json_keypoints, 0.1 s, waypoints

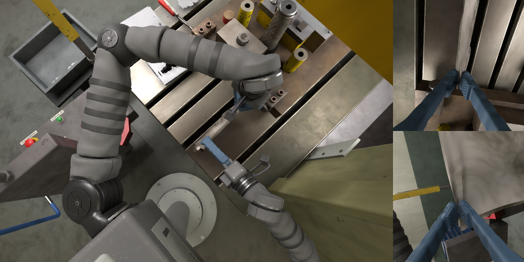R 352 159 232, 6 93 -37, 4 -38 -93, 2. L 517 175 236, 4 0 -100, 0 100 0, 3. Camera 259 110 947, 13 14 -98, 74 -68 0
{"right": {"points": [345.1, 48.2, 276.8, 351.2, 163.5, 242.4, 352.2, 155.1, 221.8]}, "left": {"points": [512.9, 174.7, 356.3, 517.1, 186.6, 236.4, 517.1, 163.7, 236.3]}}

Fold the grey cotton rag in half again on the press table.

{"right": {"points": [344.9, 48.4, 276.9, 350.9, 164.2, 243.6, 351.9, 154.9, 220.6]}, "left": {"points": [512.5, 175.2, 356.3, 517.4, 188.0, 236.4, 517.4, 162.7, 236.4]}}
